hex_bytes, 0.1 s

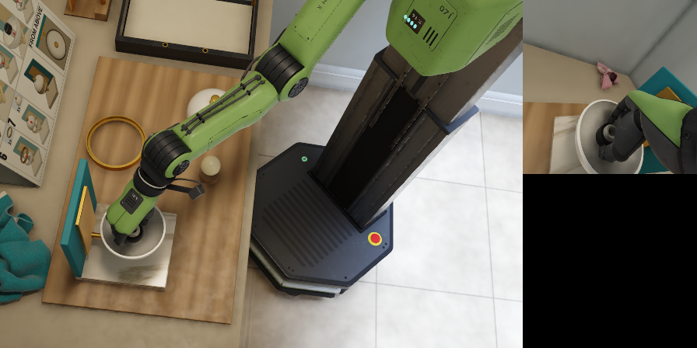R -76 1223 408, 0 100 0, -69 0 -72, 28, tips 13 17 125, 17 75 126, 6 45 69, -10 42 62. Base. Camera 1357, 14 90 41, 99 -15 0

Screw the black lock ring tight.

800800800800800800C937BD8348018557D5800800800800800800800800800800
